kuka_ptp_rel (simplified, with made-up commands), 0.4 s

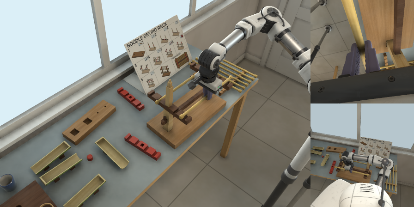R joints 2 109 -91 110 -72 93 0, 519 340 221, 5 -17 -98, 96 29 0, 11. Torso joints 680. Base. Camera -162 963 1100, 61 -32 -72, -47 -88 0

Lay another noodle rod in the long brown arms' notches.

PTP_REL {A1 0.26, A2 -0.45, A3 -0.62, A4 0.66, A5 -0.66, A6 -0.60, A7 0.26}
GRIP(0.0)
